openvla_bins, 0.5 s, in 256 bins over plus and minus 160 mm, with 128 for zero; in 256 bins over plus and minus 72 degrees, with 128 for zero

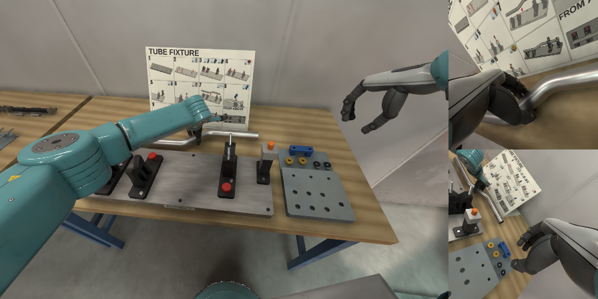R 298 -62 377, 0 66 75, -34 -70 62, 30, tips 15 24 124, 24 70 125, 6 69 126. L -114 -44 667, 0 67 74, 50 64 -58, 32, tips 15 -22 125, 24 -69 126, 6 -70 125. Base. Camera 1338, 0 -67 -75

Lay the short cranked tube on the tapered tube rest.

128 128 128 128 128 128 80 128 128 128 128 128 128 128 128 128 128 123 122 128 128 128 36 130 110 122 127 137 125 127 136 125 128 128 128
